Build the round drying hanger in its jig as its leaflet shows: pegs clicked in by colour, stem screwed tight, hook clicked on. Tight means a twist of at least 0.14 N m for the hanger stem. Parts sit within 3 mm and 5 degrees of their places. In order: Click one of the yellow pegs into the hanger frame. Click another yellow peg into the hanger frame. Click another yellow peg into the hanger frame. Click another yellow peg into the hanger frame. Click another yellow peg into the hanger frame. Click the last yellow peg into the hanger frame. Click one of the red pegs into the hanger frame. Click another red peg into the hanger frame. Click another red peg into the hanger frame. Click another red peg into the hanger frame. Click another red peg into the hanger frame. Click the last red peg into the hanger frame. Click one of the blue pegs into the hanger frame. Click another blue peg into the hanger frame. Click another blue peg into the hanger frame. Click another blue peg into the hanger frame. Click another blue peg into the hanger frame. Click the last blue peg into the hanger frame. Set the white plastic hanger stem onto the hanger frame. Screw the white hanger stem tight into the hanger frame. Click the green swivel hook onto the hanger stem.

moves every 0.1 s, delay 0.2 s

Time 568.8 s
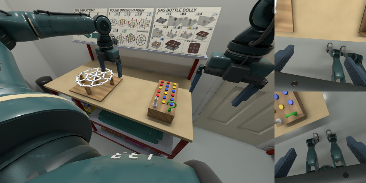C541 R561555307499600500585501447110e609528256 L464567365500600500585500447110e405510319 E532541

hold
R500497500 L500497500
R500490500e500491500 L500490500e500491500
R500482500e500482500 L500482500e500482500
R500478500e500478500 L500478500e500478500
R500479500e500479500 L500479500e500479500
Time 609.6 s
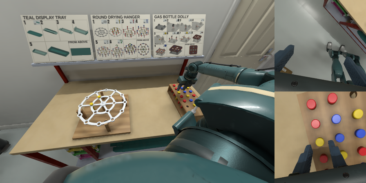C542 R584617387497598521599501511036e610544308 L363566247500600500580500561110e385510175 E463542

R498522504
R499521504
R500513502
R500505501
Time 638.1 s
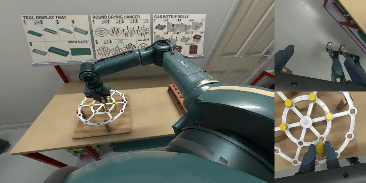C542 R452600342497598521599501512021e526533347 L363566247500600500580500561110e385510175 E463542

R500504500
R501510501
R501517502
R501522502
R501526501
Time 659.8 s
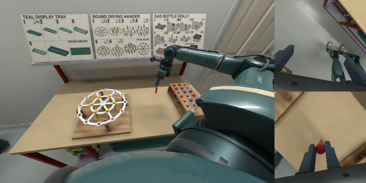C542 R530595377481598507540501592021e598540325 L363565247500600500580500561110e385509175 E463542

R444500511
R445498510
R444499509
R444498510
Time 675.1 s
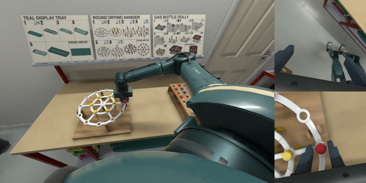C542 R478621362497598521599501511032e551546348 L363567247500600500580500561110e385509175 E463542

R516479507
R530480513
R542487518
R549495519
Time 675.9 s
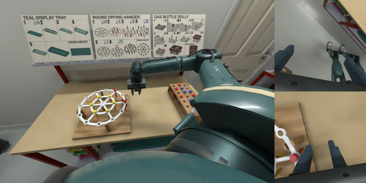C542 R503612373497598520599501511036e577542340 L363566247500600500580500561110e385509175 E463542

R550500522
R550502522
R549501522
R550500521
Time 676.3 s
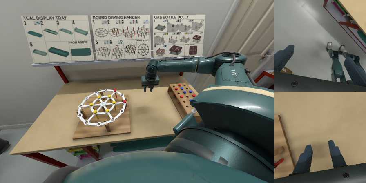C542 R522613381496598520599501511036e588542334 L363567247500600500580500561110e385509175 E463542

R550500521
R550501522
R549500522
R549499521
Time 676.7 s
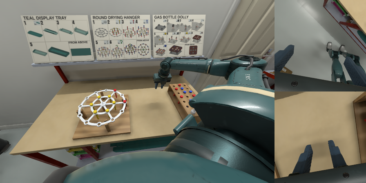C542 R546613391496598520599501512036e598542325 L363567247500600500580500561110e385509175 E463542

R550499520
R550500521
R552501520
R551501519
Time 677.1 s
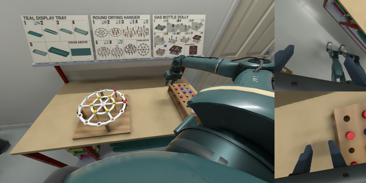C542 R565613399496598520599501512036e600542322 L363567247500600500580500561110e385509175 E463542

R546504519
R538508519
R524512514
R511513509
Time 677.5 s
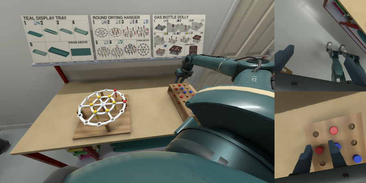C542 R589614408496598520599502511036e597543325 L363567247500600500580500561110e385510175 E463542

R503508504
R500503501
hold
hold
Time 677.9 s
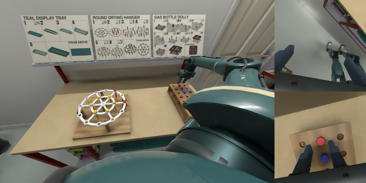C542 R594618411496598520599501511036e595544328 L363567247500600500580500561110e385509175 E463542

R500512503
R500522506
R499521506
R499512504
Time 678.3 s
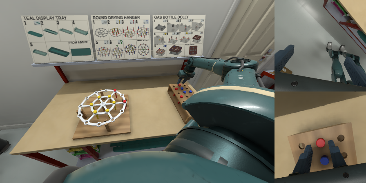C542 R594622412497598521599501511036e594545329 L363567247500600500580500561110e385509176 E463542

R500505502
hold
hold
R500501500500500500465
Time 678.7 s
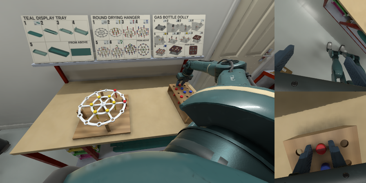C542 R593626414497598521599501511036e590547332 L363567247500600500580500561110e385509176 E463542

hold
hold
hold
hold
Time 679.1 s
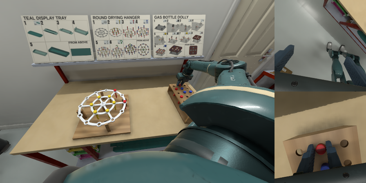C542 R593626414497598521599501511021e590547332 L363567247500600500580500561110e385509175 E463542

hold
R500499500
R500490501
R499479502
R498468500
R498461497
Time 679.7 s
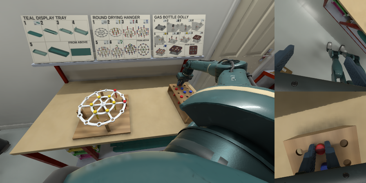C542 R593625414497598520599501511021e590547331 L363567247500600500580500561110e385509175 E463542

R499458497
R496458497
R482463489
R467470479
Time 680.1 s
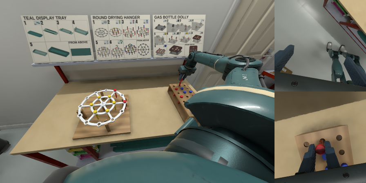C542 R592607413497598521599501511021e596542327 L363567247500600500580500561110e385509175 E463542

R459483472
R455494470
R453501469
R452503469
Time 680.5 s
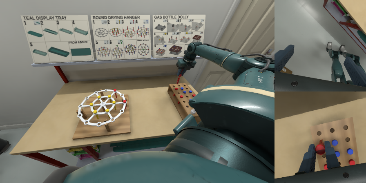C542 R581596406497598521599501511021e601541321 L363567247500600500580500561110e385509175 E463542

R452503468
R452502467
R452501469
R452501470
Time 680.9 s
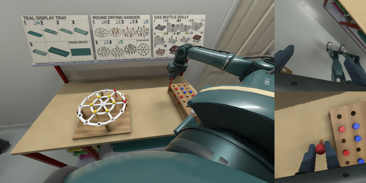C542 R561596393497598521599500511021e603541318 L363567247500600500580500561110e385509175 E463542

R452501469
R452501467
R452499467
R451498467e479497521 Le500500500
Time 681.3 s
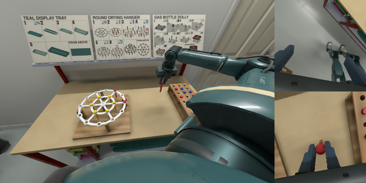C542 R540596379497598521599501511021e601541322 L363567247500600500580500561110e385509175 E463542

R453498468e475495522
R455498470e472495523
R455501469
R452501469
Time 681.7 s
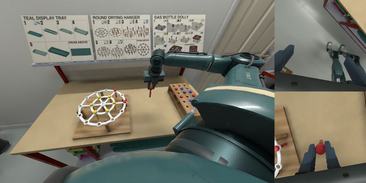C542 R519595365497598521599501511021e592540330 L363567247500600500580500561110e385509175 E463542

R452501469
R451501468
R450501468e446496520 Le500501500
R450500468e443496516
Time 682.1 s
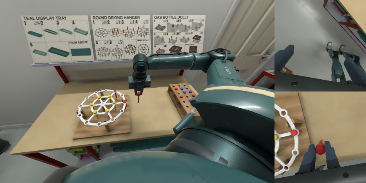C542 R499596352497598521599501511021e576540341 L363567247500600500580500561110e385509175 E463542

R453498468e445498511
R455498467e444499506
R460503471e450499502
R467508476
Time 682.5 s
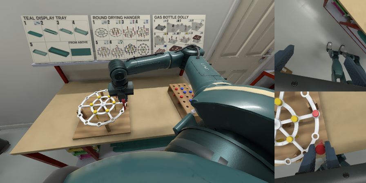C542 R476596337497598521599501511021e546539349 L363567247500600500580500561110e385510175 E463542

R478511485
R489514491
R496510497
hold
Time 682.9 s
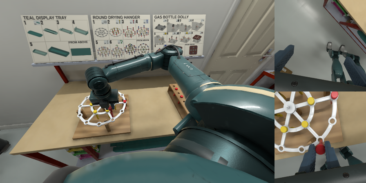C542 R464598328497598521599501511021e533539348 L363567247500600500580500561110e385509175 E463542

R500500500
hold
R501501500
R501506501
R501513502
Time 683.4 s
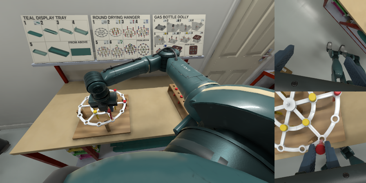C542 R463601327497598521599501511021e532541348 L363567247500600500580500561110e385509175 E463542

R501521501
R501526500
R500527500
R500527500
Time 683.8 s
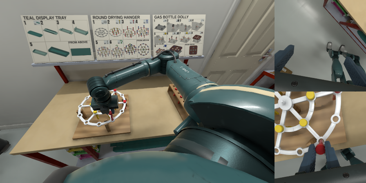C542 R463608328497598521599501511021e532544348 L363567247500600500580500561110e385509175 E463542

R500526500
R500525500e498508499
R500522500
R500518500
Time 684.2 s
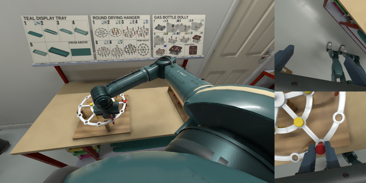C542 R463618328496598521599501511021e531550348 L363567247500600500580500561110e385510176 E463542

R501514499
R500511499
hold
R501508499
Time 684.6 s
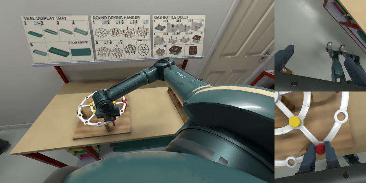C542 R463622328496598521599501511021e531551347 L363567247500600500580500561110e385510176 E463542

R501503499
R501497499
R501496499
hold
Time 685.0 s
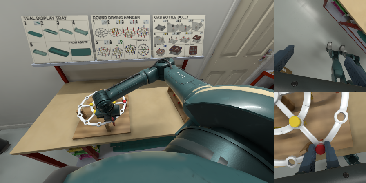C542 R463622328497598521599501511021e531551347 L363567247500600500580500561110e385510175 E463542

R500498499
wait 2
R500501499
R499502500500500500515
R500502500500500500511
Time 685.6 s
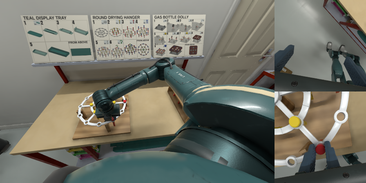C542 R464621328497598521599501511021e531551347 L363567247500600500580500561110e385510175 E463542

R501501500
hold
R500499500
R500491501
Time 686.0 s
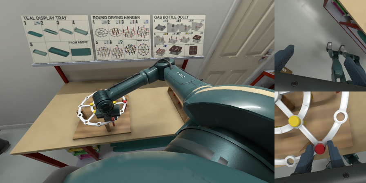C542 R463622328497598521599501511032e531552347 L363567247500600500580500561110e385510175 E463542

R500480501500498500504
R502466501500496500500
R505455502500494500500
R509449503500492500500e515472503
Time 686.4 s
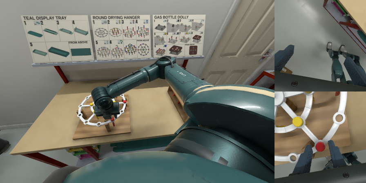C542 R464614328496598521599501514036e533548348 L363567247500600500580500561110e385510175 E463542

R515450505500492500500e523471502
R527458509500492500500
R539470513500492499500
R546486516500492499500
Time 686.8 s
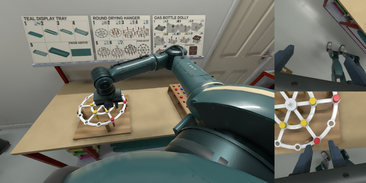C542 R469595330493598520597502524036e539539349 L363568247500600500580500561110e385510175 E463542

R549497518500492499500
R550500518500493500500
R551499518500493500500
R554499519500492499500
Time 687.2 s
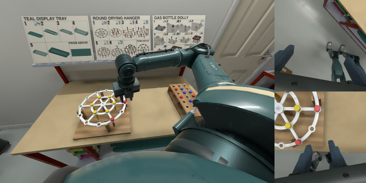C542 R489590336491598519593501536036e562537346 L363568247500600500580500561110e385510175 E463542

R554499520500492499500
R555500520500492499500
R555500519500492499500
R555500517500492500500e542508452
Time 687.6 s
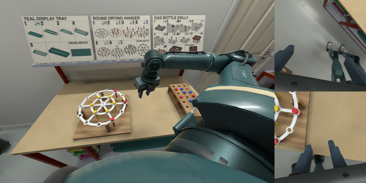C542 R515589346489598518588501548036e595540328 L363568247500600500580500561110e385510175 E463542

R554500516500492500500e534509452
R554501517500492499500e527511455
R554502518500492499500
R552503518500492499500
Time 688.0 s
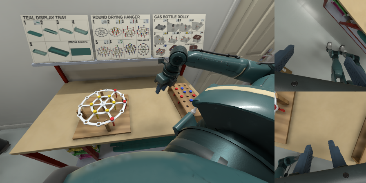C542 R535588352487598517582501557036e608541312 L363566247500600500580500561110e385509175 E463542

R552503517500492499500
R552500518500492500500
R553499518500492500500e506503481
R553499517500492499500e504505486
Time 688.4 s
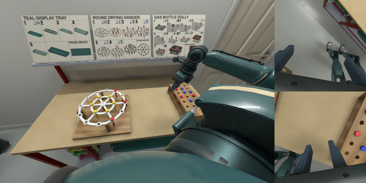C542 R558590359485598515575501566036e615544297 L363567247500600500580500561110e385510175 E463542

R552500517501493499500e502505491
R553500516501493499500
R554500515500492499500
R554500515500492499500
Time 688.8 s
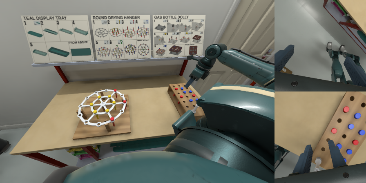C542 R581589367483598513567501574036e617546290 L363567247500600500580500561110e385510175 E463542

R551501516500492500500
R549507518500492500500e496500514
R544516519501492499500e494503520
R526533516501492499500
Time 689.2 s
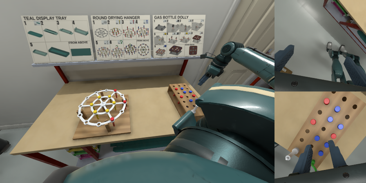C542 R607590374481598511557502582036e616545293 L363567247500600500580500561110e385509175 E463542

R507547512500492499500
R496553508500492499500
R492547505501492499500
R493535502501493499500
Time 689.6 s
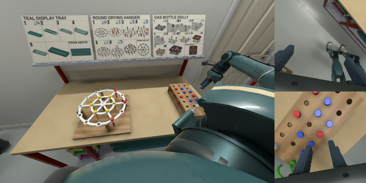C542 R613605379481598508548502588036e614546299 L363567247500600500580500561110e385510175 E463542

R496522501500495500500
R498510501500498500500
hold
hold
